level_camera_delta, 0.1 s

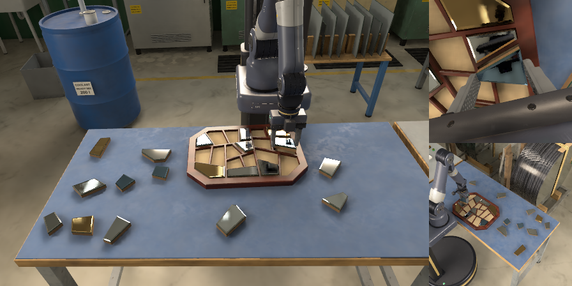R 206 672 825, 0 100 0, 100 0 2, 68. Base. Camera 722, -3 63 78, 100 5 0

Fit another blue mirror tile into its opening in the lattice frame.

R501510500500500500491 B500500500
